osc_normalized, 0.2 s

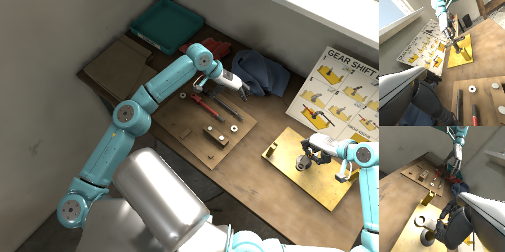R 478 -407 947, -6 6 -100, 69 72 0, 1, tips 18 35 106, 19 56 109, 6 44 67. L 631 -104 974, 0 0 -100, -16 99 0, 96, tips 15 12 123, 21 -106 124, 4 -106 125. Base. Camera 76 -144 1830, 43 16 -89, 24 -97 -5

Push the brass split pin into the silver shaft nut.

[0.027, -0.009, -0.004, 0.000, 0.000, 0.000, 1.00, 0.000, 0.000, 0.000, 0.000, 0.000, 0.000, 0.000, 0.000, 0.000, 0.000, 0.000, 0.000, 0.000, 0.000, 0.000, -1.00, 0.000, 0.000, 0.000, 0.000, 0.000, 0.000, 0.000, 0.000, 0.000, 0.000, 0.000, 0.000]
